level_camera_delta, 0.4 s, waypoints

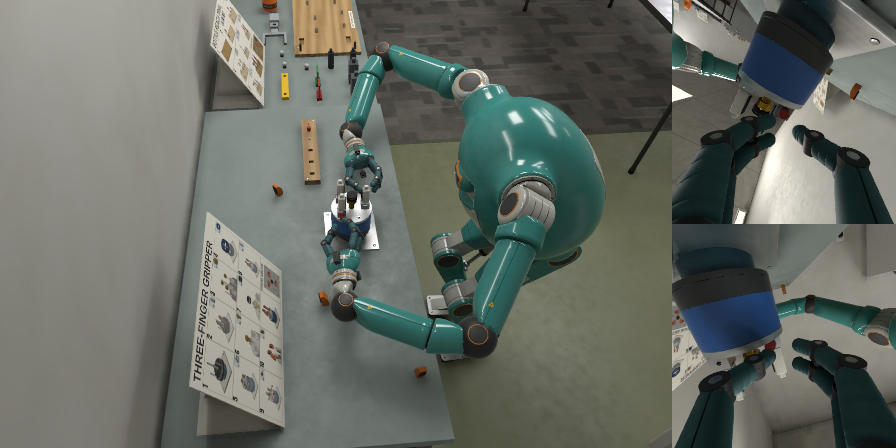R 89 1029 1001, 17 1 -98, 97 -18 17, 17, tips 0 -18 146, 12 17 147, -12 16 147. L 15 1027 853, -5 -5 100, -89 46 -2, 17, tips 0 18 145, 12 -17 147, -12 -17 146. Base. Camera 1153, 0 77 64, 100 0 0

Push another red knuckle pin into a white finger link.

R506502486500500500499t500500500i500500500m500500500 L500500500500500500501t500501500i500500500m500500500
